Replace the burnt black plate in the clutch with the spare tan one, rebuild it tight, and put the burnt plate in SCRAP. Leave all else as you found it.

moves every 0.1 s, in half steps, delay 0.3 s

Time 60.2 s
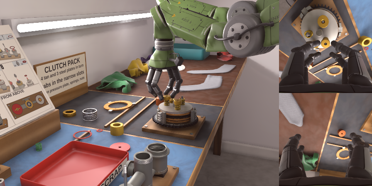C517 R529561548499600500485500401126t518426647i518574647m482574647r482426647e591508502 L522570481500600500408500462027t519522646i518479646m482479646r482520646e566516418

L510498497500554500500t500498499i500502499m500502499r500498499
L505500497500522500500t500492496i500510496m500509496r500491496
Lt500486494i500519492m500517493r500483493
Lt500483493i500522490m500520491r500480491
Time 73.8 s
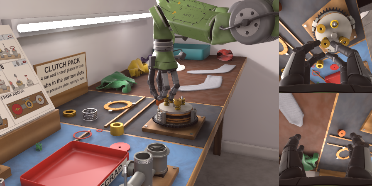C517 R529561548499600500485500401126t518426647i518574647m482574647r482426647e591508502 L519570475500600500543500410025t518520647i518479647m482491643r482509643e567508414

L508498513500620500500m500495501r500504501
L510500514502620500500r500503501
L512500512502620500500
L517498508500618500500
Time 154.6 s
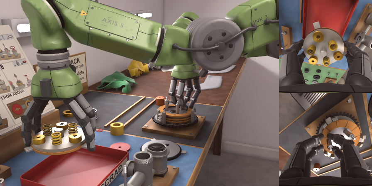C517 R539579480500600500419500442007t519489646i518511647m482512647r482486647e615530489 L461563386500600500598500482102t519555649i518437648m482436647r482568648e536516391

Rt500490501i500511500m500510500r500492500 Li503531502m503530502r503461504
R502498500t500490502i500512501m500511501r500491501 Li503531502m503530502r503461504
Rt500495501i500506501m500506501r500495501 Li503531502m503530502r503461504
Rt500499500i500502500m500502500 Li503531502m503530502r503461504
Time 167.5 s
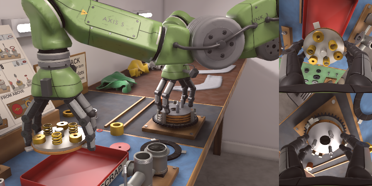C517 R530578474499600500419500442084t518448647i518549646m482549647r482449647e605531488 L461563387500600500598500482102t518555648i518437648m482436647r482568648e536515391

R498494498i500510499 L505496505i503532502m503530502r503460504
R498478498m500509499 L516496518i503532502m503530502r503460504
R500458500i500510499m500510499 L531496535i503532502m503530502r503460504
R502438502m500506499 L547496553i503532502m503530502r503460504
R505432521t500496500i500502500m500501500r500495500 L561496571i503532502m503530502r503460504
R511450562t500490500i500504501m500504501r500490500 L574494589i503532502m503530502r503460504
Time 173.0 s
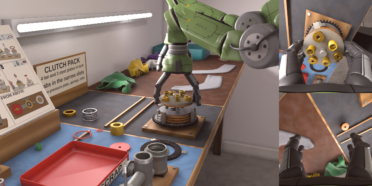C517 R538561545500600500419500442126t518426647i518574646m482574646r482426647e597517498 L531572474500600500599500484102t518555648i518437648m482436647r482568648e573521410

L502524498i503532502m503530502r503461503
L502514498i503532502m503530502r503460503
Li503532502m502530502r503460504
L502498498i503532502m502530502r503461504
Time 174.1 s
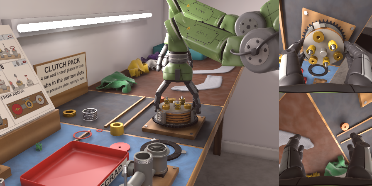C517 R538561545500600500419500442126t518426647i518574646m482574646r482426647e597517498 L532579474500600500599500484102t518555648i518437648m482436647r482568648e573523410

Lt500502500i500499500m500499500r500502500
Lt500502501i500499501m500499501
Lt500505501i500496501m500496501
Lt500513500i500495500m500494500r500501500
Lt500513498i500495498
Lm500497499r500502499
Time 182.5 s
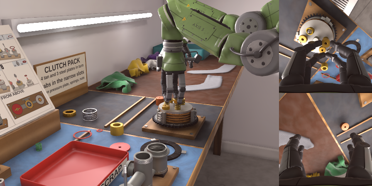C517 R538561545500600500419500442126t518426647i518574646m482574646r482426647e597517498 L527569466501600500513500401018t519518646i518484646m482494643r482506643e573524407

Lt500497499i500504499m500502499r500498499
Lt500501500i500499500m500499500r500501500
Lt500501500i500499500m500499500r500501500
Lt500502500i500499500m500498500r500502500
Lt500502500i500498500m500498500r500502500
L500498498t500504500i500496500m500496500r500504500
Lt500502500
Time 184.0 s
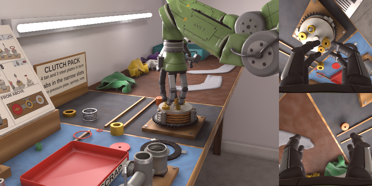C517 R538561545500600500419500442126t518426647i518574646m482574646r482426647e597517498 L527570465500600500534500406028t519522647i518478647m482480646r482520646e573524407

L516500490500386500500
L519498495500386500500
L519500497500386500500e510488489
L520500503500386500500
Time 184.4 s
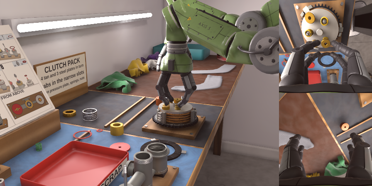C517 R538561544500600500419500442126t518426647i518574646m482574646r482426647e597517498 L529570463500600500592500461028t519522647i518478647m482479646r482522646e576522403

L518498505500386500500t500497500i500503500m500502500r500498500
L515498508500386500500t500495500i500505500m500504500r500496500
L513500508500392500500t500495500i500505500m500504500r500496500
L509500507500424500500t500498500i500505500m500504500r500496500
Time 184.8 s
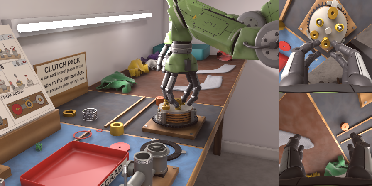C517 R538561545500600500419500442126t518426647i518574646m482574646r482426647e597517498 L533570463500600500591500541027t519522647i518478647m482479646r482522646e578519401

Lt500498499i500502499m500501500r500499500
Re500498500 L499498494500532500500t500492497i500510496m500508497r500492497e500512498
L493498489502584500500t500486494i500519492m500516493r500484493
L488498486502610500500t500483493i500524489m500520491r500480491
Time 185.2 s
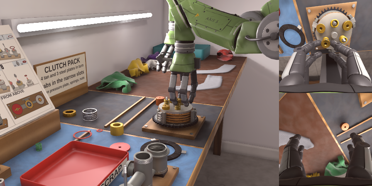C517 R538561545500600500419500442126t518426647i518574646m482574646r482426647e597517498 L535570465500600500549500587021t519518647i518482647m482483646r482517646e578514401

L485498490500614500500m500514494r500486494
L485498494500614502500t500483493i500524490
L484498496500614500500
L484498500500616500500
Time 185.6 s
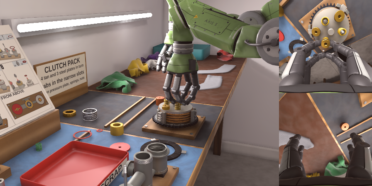C517 R538561545500600500419500442126t518426647i518574646m482574646r482426647e598516498 L533570463500600500589500546017t519517646i518483646m482494642r482506642e578517401

L483498504500616500500
L487498508502614500500
L488498510502614500500
L490498513500614500500
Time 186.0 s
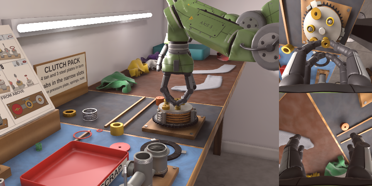C517 R538561545500600500419500442126t518426647i518574646m482574646r482426647e598516498 L530570463500600500594500466017t519517646i518483646m482494642r482506642e577520402

L494498513500608500500t500487495i500518493m500507497r500492497
L497498510500576500500t500496499i500506498m500503499r500497499
Lt500501500i500499500m500499500r500501500e495520505
L503498492500468500500t500501500i500499500m500499500r500501500e502510498
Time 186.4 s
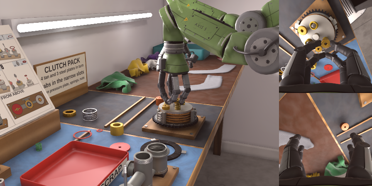C517 R538561544500600500419500442126t518426647i518574646m482574646r482426647e598516498 L527570465500600500540500408017t519517646i518484647m482494642r482506642e574523405

L506498485500416500500t500501500i500498500m500498500r500502500e508502489
L510500483500390500500t500501500i500498500m500498500r500502500
L514500486500386500500t500503499i500497499m500497500r500504500
L516500486500384500500t500503499m500497500r500503500
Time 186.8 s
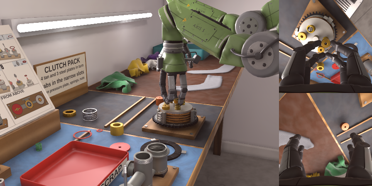C517 R538561545500600500419500442126t518426647i518574646m482574646r482426647e598516498 L527570465500600500534500406022t519519647i518482647m482493643r482507643e573525407

L518498490500384500500t500501500i500498500m500493502r500507502
L517498494500386502500m500491503r500508503e512486488
L519500497500386502500t499499500m500491503r500508503e509490491
Re498508502 L518500501500386500500t499500500m500494502r500506502
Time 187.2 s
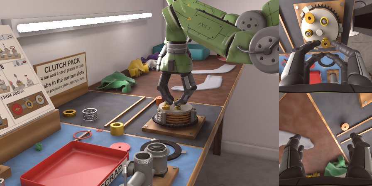C517 R538561545500600500419500442126t518426647i518574646m482574646r482426647e598516498 L529570463500600500592500461028t519522646i518479646m482489643r482511643e576522403

L518498505500386500500t499497500i500503500m500500501r500500501
L517500508500386500500t500495500i500505500m500503501r500497501
L515498510500392500500t500495500i500505500
L509500505502424500500t500495500i500505500m500504500r500496500
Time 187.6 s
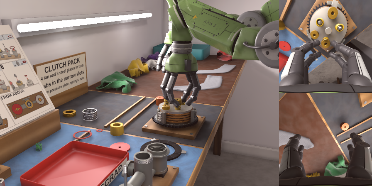C517 R538561545500600500419500442126t518426647i518574646m482574646r482426647e597516498 L533570463500600500591500541028t518522647i518478647m482480646r482520646e578519401

L504498503502460500500t500495498i500508497m500507497r500493497
Lt500489495i500517493m500515494r500485494
Lt500484492i500523489m500519490r500481490
L500498498500500500500i500522490m500514493r500486493
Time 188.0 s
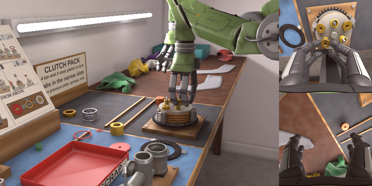C517 R538561545500600500419500442126t518426647i518574646m482574646r482426647e597517498 L535570465500600500548500588020t518518647i518482647m482484646r482515647e578515401

Lt500483493i500523490m500512495r500488495
hold
L500498498500508500500
L497498493500546500500
L492498487500586500500
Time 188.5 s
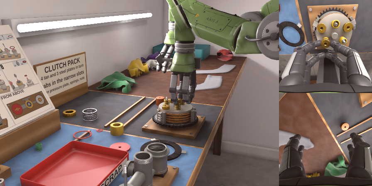C517 R538561545500600500419500442126t518426647i518574646m482574646r482426647e597517498 L535570465500600500546500589017t518516646i518483646m482494642r482505642e578514401

Re500498500 L488498486502610500500e498524498
Re500496500 L485498490502614500500e496526501
L485498494500614502500
L484498496500614502500t501484494i500522491m500510495r500490495
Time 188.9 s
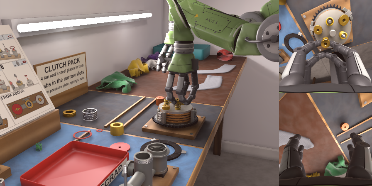C517 R538561545500600500419500442126t518426647i518574646m482574646r482426647e597517498 L534570463500600500577500563017t518517646i518483646m482494643r482505643e578515401

L484498500500616500500
L483498504500616500500
L487498508500614500500t500485494i500520492m500509496r500491496
L488498510500614500500t499486494i500519492m500508496r500492496
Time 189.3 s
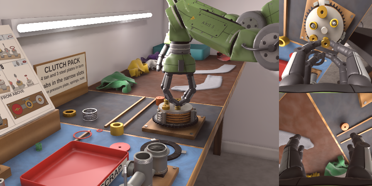C517 R538561544500600500419500442126t518426647i518574646m482574646r482426647e597517498 L530570462500600500599500486017t519516647i518483646m482494643r482506643e577520402

L492498513500614500500t499487495i500517493m500506497r500494497
L494498513502608500500t500491496i500513495m500504498r500496498
L497498510502576500500t500497499i500504499m500502500r500498500
Lt501500500i500499500m500499500r500501500
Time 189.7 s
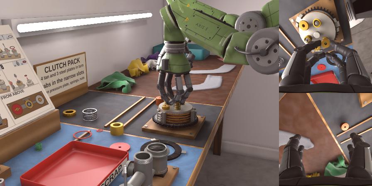C517 R538561544500600500419500442126t518426647i518574646m482574646r482426647e597517498 L527570464500600500557500418018t519517647i518483646m482494643r482506643e575522405

L505500495500468500500t500501500
L506500487500416500500t500501500i500498500m500499500r500502500
L510500483500390500500t500501500i500498500m500498500r500502500
L512498484500384500500t500504500i500495500m500493501r500507501
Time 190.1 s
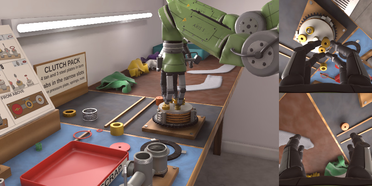C517 R538561545500600500419500442126t518426647i518574646m482574646r482426647e598517498 L527570466500600500518500402021t519519647i518482647m482493643r482507644e573524407

L516498488500384500500t500504499m500490502r500510502
L518500490500386500500t500501499i500498499m500490502r500510502
L519500495500386500500m500492502r500508502
L519500497500386500500i500501500
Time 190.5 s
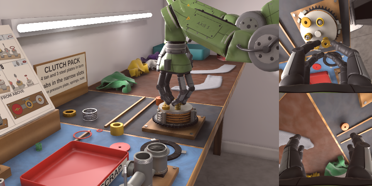C517 R538561544500600500419500442126t518426647i518574646m482574646r482426647e598517498 L528570463500600500582500443028t519522647i518478647m482488644r482512644e575521404

L518498501500386500500m500497501r500503501
L518500505500386500500t500498500i500502500m500501500r500498500
L515498508500386500500t500495500i500505500m500504500r500496500
L515498510500392500500
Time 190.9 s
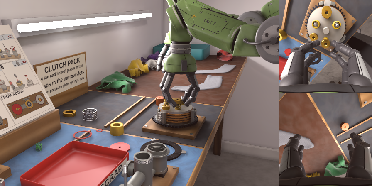C517 R538561545500600500419500442126t518426647i518574646m482574646r482426647e597517498 L532570463500600500598500521029t519522646i518478646m482479646r482521646e578516401

L509498507500424500500t500496500i500504500m500504500r500496500
Lt500499500i500501500m500501500r500499500
L497500493500532500500t500494498i500510497m500508497r500492497
L492500487500584500500t500488495i500518492m500516493r500484493
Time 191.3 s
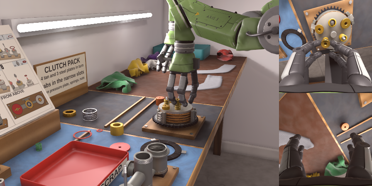C517 R538561545500600500419500442126t518426647i518574646m482574646r482426647e597517498 L535570465500600500555500584021t519518647i518481647m482482646r482517646e578511401

L488500486500610500500t500484493i500523490m500520491r500480491
L487498490502614500500i500521491m500513494r500486494
L485498494502614500500t499483493i500522491m500511495r500489495
L484498496500616500500
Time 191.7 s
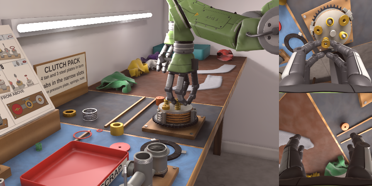C517 R538561545500600500419500442126t518426647i518574646m482574646r482426647e597517498 L534570463500600500577500563018t519517646i518483646m482493642r482507642e578512401

L484498500500616502500
L483498504500616502500
L485498506500614500500
L487498508500614500500
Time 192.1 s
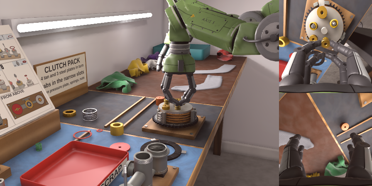C517 R538561545500600500419500442126t518426647i518574646m482574646r482426647e597517498 L530570463500600500599500486017t518517646i518483646m482494642r482505642e577515401

L490498513500614500500
L494498513500608500500t500488495i500517493m500508496r500492496
L497498510502576500500t500496499i500506498m500503499r500497499
L499498504502538500500t500501500i500499500m500499500r500501500
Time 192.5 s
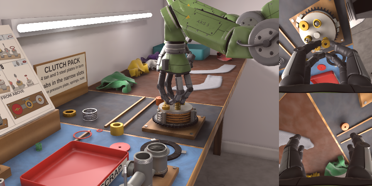C517 R538561545500600500419500442126t518426647i518574646m482574646r482426647e597517498 L527570464500600500557500418017t518517646i518483646m482494642r482505642e575518404

L500498500500514500500t500501500i500499500m500499500r500501500
Lt500501500i500498500m500498500r500502500
Lt500502500i500498500m500498500r500502500
Lt500503500i500497500m500497500r500503500
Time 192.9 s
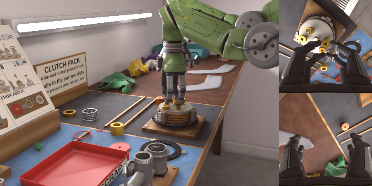C517 R538561545500600500419500442126t518426647i518574646m482574646r482426647e597517498 L527570466500600500513500401021t519519647i518482646m482493642r482507643e573520406

Lt500502499i500498500
L503500494500474500500t500501500m500492502r500508502
L506500489500432500500m500491503r500510503
L508500483500400500500i500499500m500491503r500509503
L510498483500388500500m500494502r500506502
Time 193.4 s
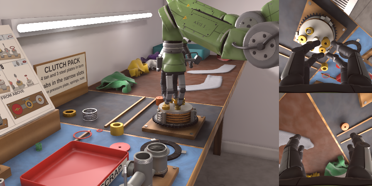C517 R538561545500600500419500442126t518426647i518574646m482574646r482426647e597517498 L526570466500600500515500401027t519522646i518479646m482490642r482510643e573520406

L514498486500384500500
L516498488500384502500m500498501r500502501
L517500492500386500500e512488488
L519500497500386500500e509496491
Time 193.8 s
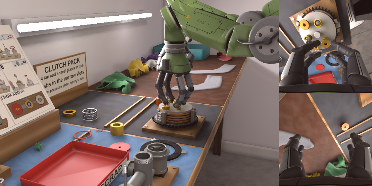C517 R538561545500600500419500442126t518426647i518574646m482574646r482426647e597517498 L528570464500600500576500435028t519522647i518478646m482480646r482520646e575517404

L520498501500386500500e507500493
L518498503500386500500e505502495
L518500505500386500500t500495500i500505500m500505500r500495500e504500499
L515500508500384500500e502494500
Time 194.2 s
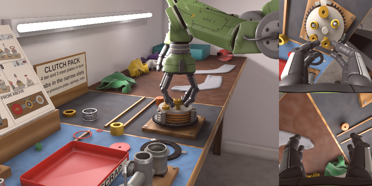C517 R538561545500600500419500442126t518426647i518574646m482574646r482426647e597517498 L532570463500600500599500511028t519522647i518478646m482478647r482521647e578514401

L511498510500406500500t500495500i500505500m500505500r500495500e499494504
L507500505500444500500t500499500i500502500m500501500r500499500
L500500498500500500500t500493497i500509497m500508497r500492497
L495500491500560500500t500488495i500518493m500516493r500484493
